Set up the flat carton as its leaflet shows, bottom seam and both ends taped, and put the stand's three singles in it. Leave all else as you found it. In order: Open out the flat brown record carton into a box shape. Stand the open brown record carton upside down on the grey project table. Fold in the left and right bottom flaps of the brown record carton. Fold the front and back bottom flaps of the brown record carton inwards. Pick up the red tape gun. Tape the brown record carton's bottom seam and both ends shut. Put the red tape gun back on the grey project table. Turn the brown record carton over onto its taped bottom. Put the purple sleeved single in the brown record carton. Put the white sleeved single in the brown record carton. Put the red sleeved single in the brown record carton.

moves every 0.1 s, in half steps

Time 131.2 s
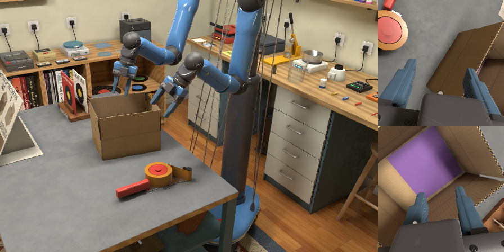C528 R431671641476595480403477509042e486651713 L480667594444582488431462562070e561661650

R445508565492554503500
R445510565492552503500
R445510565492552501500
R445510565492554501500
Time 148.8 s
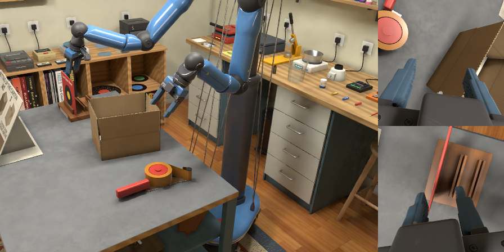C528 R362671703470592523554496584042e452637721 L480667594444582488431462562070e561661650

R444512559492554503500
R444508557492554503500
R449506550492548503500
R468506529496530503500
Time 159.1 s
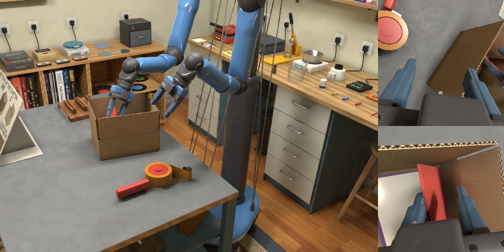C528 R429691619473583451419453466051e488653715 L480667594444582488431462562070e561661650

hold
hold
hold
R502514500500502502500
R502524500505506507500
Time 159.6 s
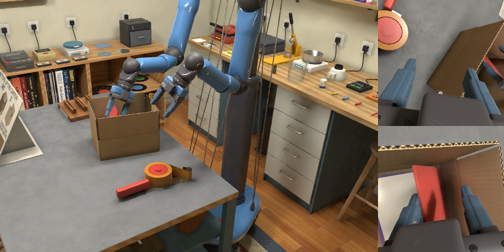C528 R429692619471583452419452467057e488653715 L480667594444582488431462562070e561661650

R511534504513508504500
R526542508518508497500
R534548513521506491500
R539552514521506489500
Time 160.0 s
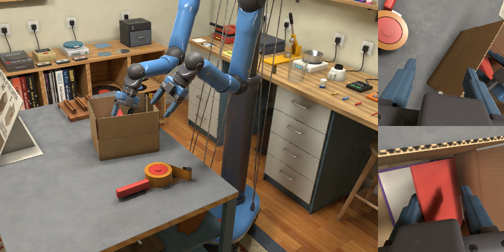C528 R435700622471589465416459465057e489652713 L480667594444582488431462562070e561661650

R535554515521506491500
R530554514519506491500
R526554512515504494500
R526554512513504494500
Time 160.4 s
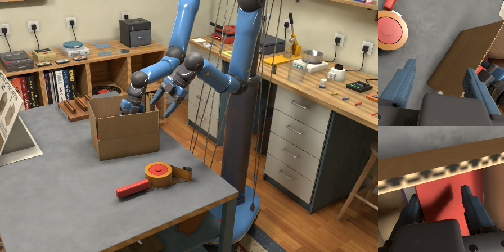C528 R442710624475595479412469464057e490651709 L480667594444582488431462562070e561661650

R524552511513504494500
R515548506509502495500
R510544502505500495500
R509542503505500495500
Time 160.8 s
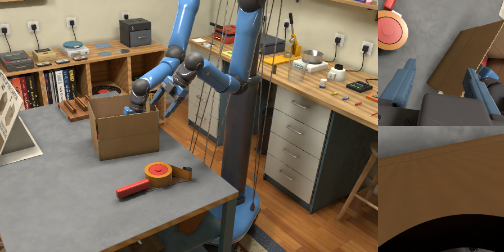C528 R445718626479597485410475463057e490649707 L480667594444582488431462562070e561661650

R509540503505500495500
R506540501505500495500
R510532502505502491500
R515514504506502485500
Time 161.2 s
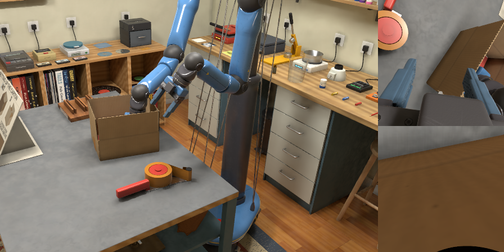C528 R447724626485598489409482463057e488647703 L480667594444582488431462562070e561661650

R511488504508500485500
R503460504506500489500
R496438501
R494426499
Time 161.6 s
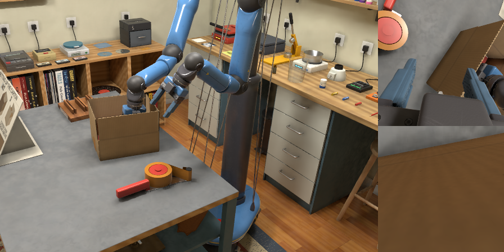C528 R447712626491599493408489463057e487646702 L480667594444582488431462562070e561661650

R491420497498498500500
R491412497494498501500
R493406497492500503500
R491402495489500506500
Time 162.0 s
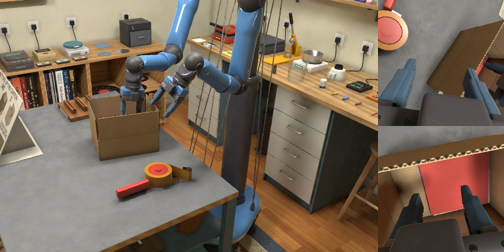C528 R446690626489599487408485463057e487647704 L480667594444582488431462562070e561661650

R491400497487498506500
R490402501486498504500
R484426525488502504500
R471468563489508506500
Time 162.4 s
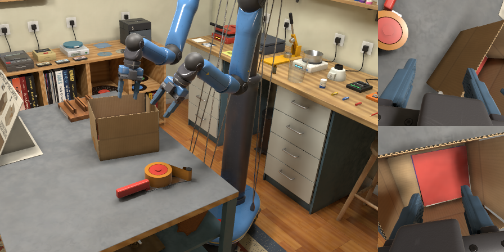C528 R443670629486596478409478465057e486647705 L480667594444582488431462562070e561661650

R461500591491510505500
R455510602490512503500
R455510604488512504500
R459510601490512503500
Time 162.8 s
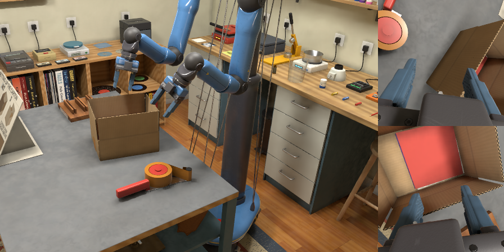C528 R433669651480594471407473475057e488654720 L480667594444582488431462562070e561661650

R460510599491512505500
R460508599491512505500
R461508601491514505500
R459510603490514503500
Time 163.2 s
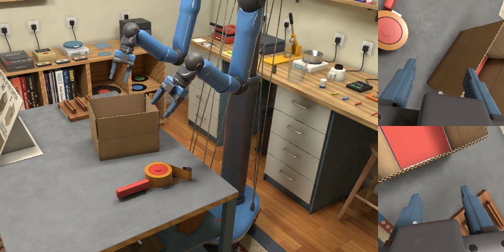C528 R424669673474590466406468486057e492659734 L480667594444582488431462562070e561661650

R468510582492510503500
R486510539
hold
hold
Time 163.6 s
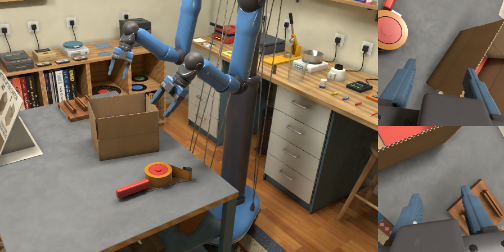C528 R421669681472589464406467490057e495660739 L480667594444582488431462562070e561661650

hold
hold
hold
hold
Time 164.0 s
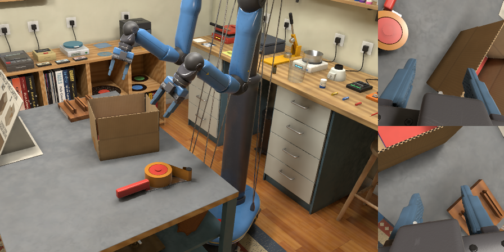C528 R421669681472589465406467490057e495660739 L480667594444582488431462562070e561661650

hold
hold
hold
hold
hold
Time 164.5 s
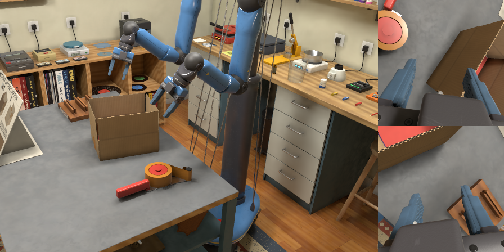C528 R421669681472589465406467490057e495660739 L480667594444582488431462562070e561661650

hold
hold
hold
hold
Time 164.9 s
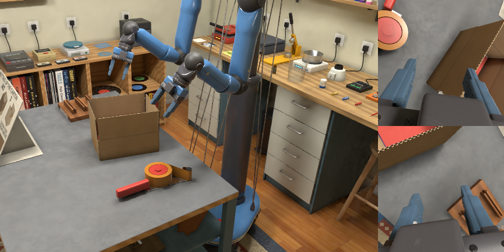C528 R421669681472589465406467490057e495660739 L480667594444582488431462562070e561661650

done
